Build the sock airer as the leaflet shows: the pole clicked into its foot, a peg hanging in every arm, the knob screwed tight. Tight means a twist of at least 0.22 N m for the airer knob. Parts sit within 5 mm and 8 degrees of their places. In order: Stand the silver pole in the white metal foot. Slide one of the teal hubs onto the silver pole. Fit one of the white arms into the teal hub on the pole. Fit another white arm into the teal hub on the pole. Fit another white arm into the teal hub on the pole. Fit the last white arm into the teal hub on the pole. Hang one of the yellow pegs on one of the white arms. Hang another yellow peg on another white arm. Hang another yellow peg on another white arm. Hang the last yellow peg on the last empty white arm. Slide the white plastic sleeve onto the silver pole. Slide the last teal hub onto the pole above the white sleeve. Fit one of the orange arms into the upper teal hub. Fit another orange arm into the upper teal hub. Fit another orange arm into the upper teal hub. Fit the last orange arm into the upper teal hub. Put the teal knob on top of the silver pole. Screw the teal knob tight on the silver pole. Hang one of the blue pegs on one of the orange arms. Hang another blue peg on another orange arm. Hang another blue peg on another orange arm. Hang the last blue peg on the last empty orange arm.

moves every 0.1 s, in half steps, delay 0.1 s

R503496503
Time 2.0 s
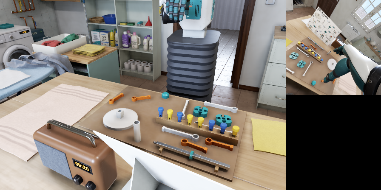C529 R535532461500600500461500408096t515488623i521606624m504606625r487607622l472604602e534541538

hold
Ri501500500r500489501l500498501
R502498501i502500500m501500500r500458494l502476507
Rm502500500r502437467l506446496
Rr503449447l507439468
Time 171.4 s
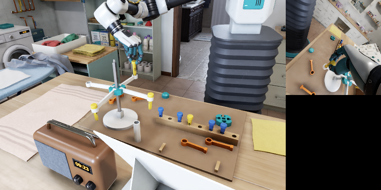C529 R487580476505600501589496456013t515532624i524557625m506562625r490543556l478541551e507538546

R502510499
R502510501502500499500
R502510501504500499500
R504510501505500497500
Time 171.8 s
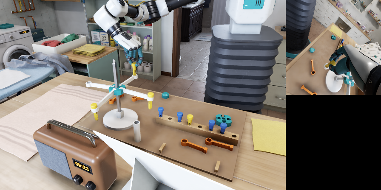C529 R486583475506600504589496456013t515532624i524557625m506562625r490543556l478541551e508541544

R504510501
R504508501502500499500
R504508501502500499500
R504510501502500499500
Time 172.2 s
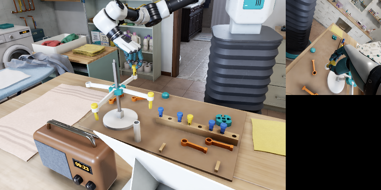C529 R487585475508600506589496455013t515532624i524557625m506562625r490543556l478541551e509544541

R504510501
R504508501504500499500
R504508501
R502510501
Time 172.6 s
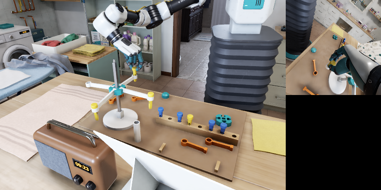C529 R487588475509599508589496455013t515532624i523557625m506562625r490543556l478541551e510546539

R502506501498500501500
R504502501495500503500
R504502501494500505500t499511497i499495498m501493498
R503502503493500504500
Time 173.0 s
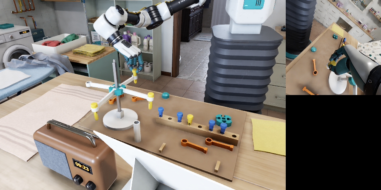C529 R487590475507600506589496455013t515532624i523556625m506562625r490543556l478541551e510546541

R504504501493500504500
R503506503493500504500
R505506504493500504500
R505508506493500504500t502512497
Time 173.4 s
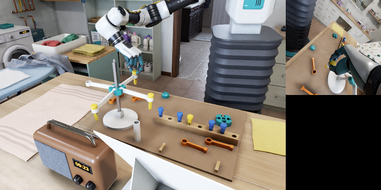C529 R487591475504600501590496456013t513531624i523556625m507563625r490543556l478541551e509543546

R505508506493500502500
R505506504495500503500
hold
R504498501
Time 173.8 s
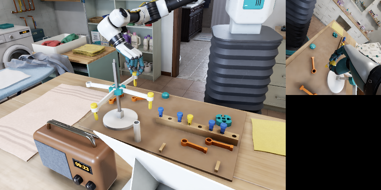C529 R487593476502600497590497456013t513531624i523556625m507563625r490543556l478541551e509541549

hold
Rt503512497
Rt503510497i499497499m499493497
R504496501t501504499i500499499m500497499
R504494501t499499500i500501500m500501500
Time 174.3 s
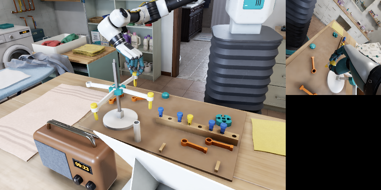C529 R487593476502600497590497456013t515531624i523556625m506563625r490543556l478541551e509541549

Rt499497500i500502500m501503500
Rt499496500i500504500m500505500
Rt500489500i500515500m500512500r500499504l500500502
Rt501492500m499508500l500499503
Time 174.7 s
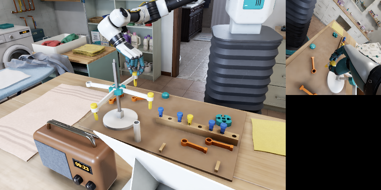C529 R487593476502600497590496456021t513527624i524560625m507567625r490543556l478541551e509541549

Rr500498507l501498506
Rt501499500
Rm500499500r500500503l500500503
Rr500500502l500500502
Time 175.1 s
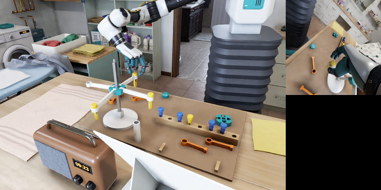C529 R487593476502600497590497456037t515520624i524572625m506573625r490541563l478539557e509541549

Rr500500502l500500502
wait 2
R502476499r500499501l501500501
R505456497498500499500
R512442489
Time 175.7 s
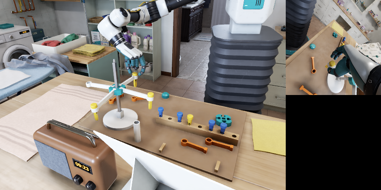C529 R487590476503600497590496456037t515520624i524572625m506573625r490540566l479539559e508539549

R523450478
R549474450500502500500
R573502426500508500500
R582522416502530499500
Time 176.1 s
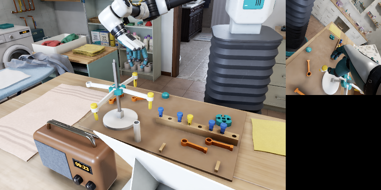C529 R493583468503600496589496455037t515520624i524572625m506573625r490540566l479539560e509544545

R576528421502556501500
R568528433502570501500
R562524446502572501500
R559522451502574501500
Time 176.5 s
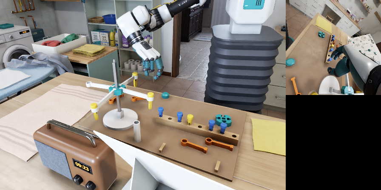C529 R508589453502600498566497425037t515520624i524572625m506573625r490540566l479539560e514554545

R555522450502574501500
R554522445502572501500
R551522442501570502500
R554528441501564502500
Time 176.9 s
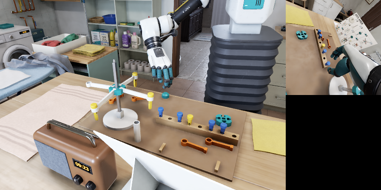C529 R519594442501600499521499402037t515520624i524572625m506573625r490540566l479539560e531574537

R555532442502556501500
R559534443502544501500
R565536438501524502500
R564534442503508503500
